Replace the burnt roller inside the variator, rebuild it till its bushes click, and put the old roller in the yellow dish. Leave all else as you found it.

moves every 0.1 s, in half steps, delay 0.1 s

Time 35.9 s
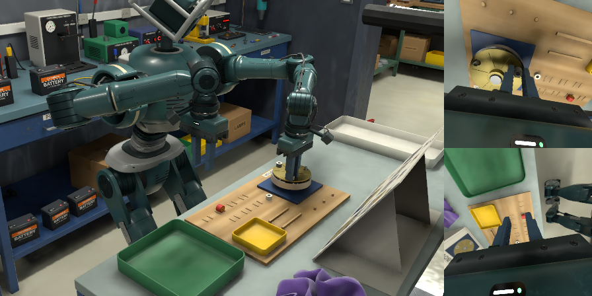C525 R493629499500600500424500565030e420592492 L554657538500600500434500425017e567599613

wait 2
L500484500
L498466500e496476499
L486452499
L467458499
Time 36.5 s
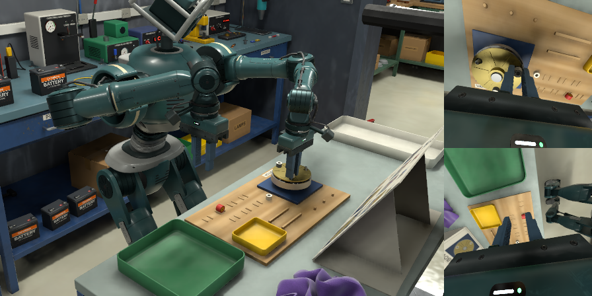C525 R493629499500600500424500565030e420592492 L554654538500600500434500425016e567597613

L438476494
L415496493
L415528493
L433554495
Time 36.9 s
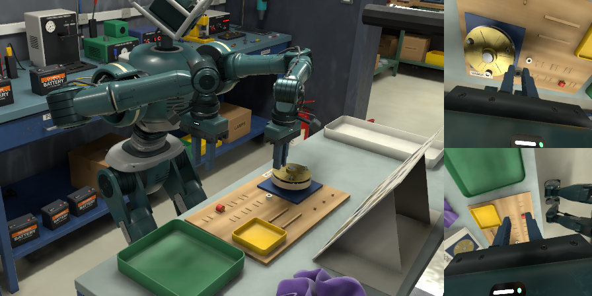C525 R493629499500600500424500565030e420592492 L542648537500600500434500425016e564593610

L462574497e492528482
L486578499
L498562500
L500544502
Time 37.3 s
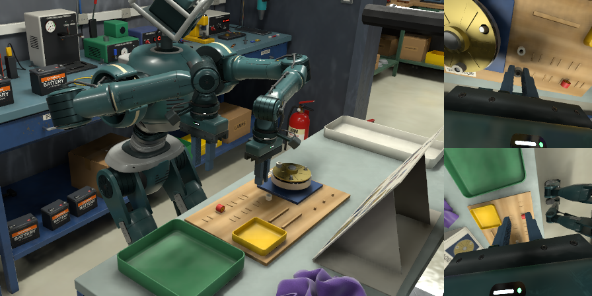C525 R493629499500600500424500565030e420592492 L533662536500600500434500425016e562599606

L500530500
L500520500
L500512500
L500504500
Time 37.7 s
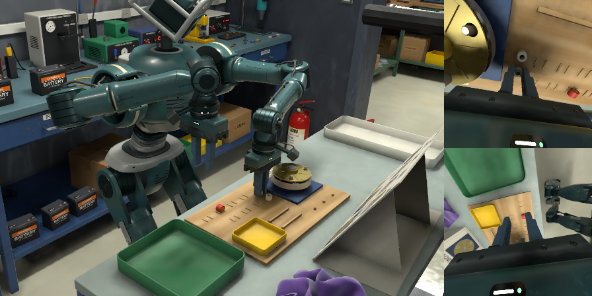C525 R493629499500600500424500565030e420592492 L533669536500600500434500425016e562603605

hold
hold
L500502500500500500515
L500502500500500500513
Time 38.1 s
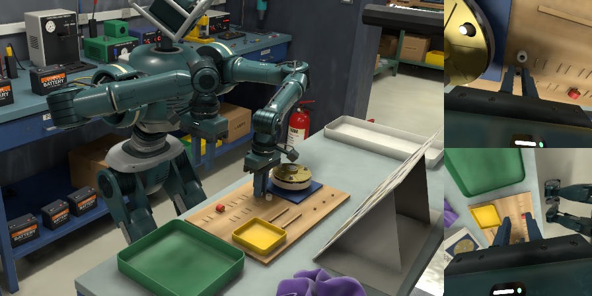C525 R493629499500600500424500565030e420592492 L533670537500600500434500425016e562603605

hold
hold
L500488500
L500470500
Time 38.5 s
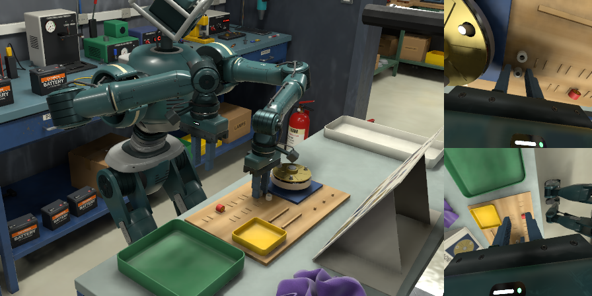C525 R493629499500600500424500565030e420592492 L533670537500600500434500425029e562603605

L500448500
L501430502e497460505
L511424515
L526430537
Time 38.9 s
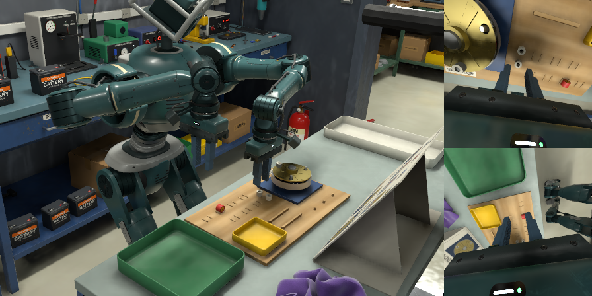C525 R493629499500600500424500565030e420592492 L533658537500600500434500425029e562598606

L542452557
L554478570
L554496570e539494573
L548504560
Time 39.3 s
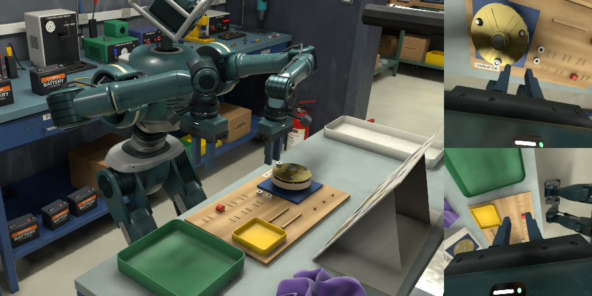C525 R493629499500600500424500565030e420592492 L542649549500600499434499425029e569593618

L533510543
L516518520
L503518505
hold
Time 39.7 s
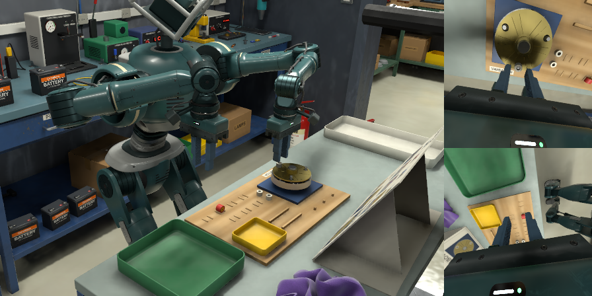C525 R493629499500600500424500565030e420592492 L548652557500600500434499425029e573594628

hold
hold
L498508500
L496518499
L498522500
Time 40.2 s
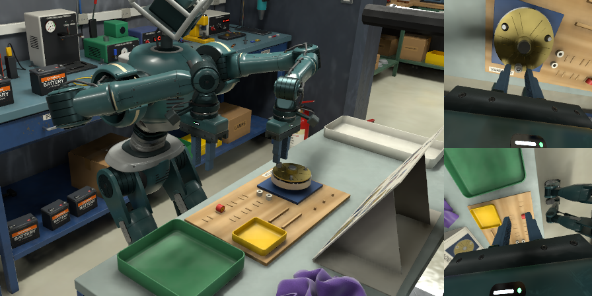C525 R493629499500600500424500565030e420592492 L548653557500600500434500425029e574594628

L500520500
hold
hold
hold
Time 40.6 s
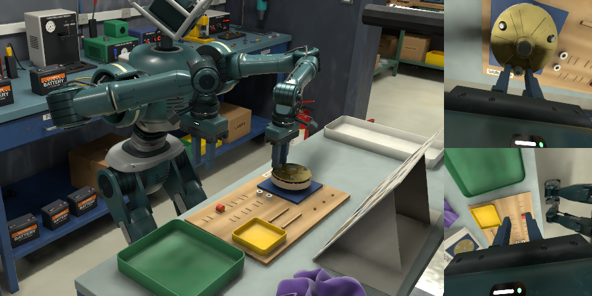C525 R493629499500600500424500565030e420592492 L548657557500600500434500425029e574596627

L500500500500500500471
hold
hold
hold
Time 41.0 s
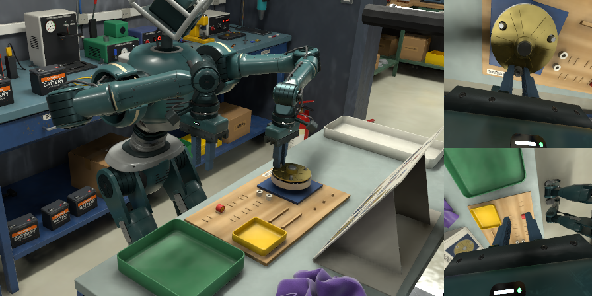C525 R493629499500600500424500565030e420592492 L548657557500600500434500425017e574596627

hold
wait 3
L498482500
L497466497
L482454488
